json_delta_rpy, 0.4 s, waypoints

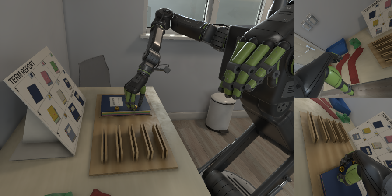R 467 -205 49, 0 -1 -100, 88 47 -1, 28, tips 15 25 124, 24 68 125, 6 68 125, -10 40 66, -21 39 59. L 442 298 342, 0 0 -100, -100 0 0, 96, tips 15 12 123, 21 -106 124, 4 -106 125, -13 -107 122, -28 -104 102. Base. Camera 760 540 466, -38 -82 -43, -92 39 6

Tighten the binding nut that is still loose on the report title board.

{"right": {"position": {"x": 2.8, "y": -1.3, "z": 1.0}, "rotation": {"roll": 0.6, "pitch": -0.6, "yaw": 7.0}, "grip": 0.15, "thumb": {"thumb_x": 0.1, "thumb_y": 6.7, "thumb_z": 0.0}, "index": {"index_x": -1.0, "index_y": -9.6, "index_z": 0.1}, "middle": {"middle_x": 0.0, "middle_y": -8.6, "middle_z": 0.1}, "ring": {"ring_x": 0.0, "ring_y": -0.1, "ring_z": -0.3}, "little": {"little_x": 0.5, "little_y": 0.2, "little_z": -0.2}}, "left": {"position": {"x": 0.4, "y": 0.1, "z": -0.1}, "rotation": {"roll": 0.1, "pitch": 0.0, "yaw": 0.0}}}
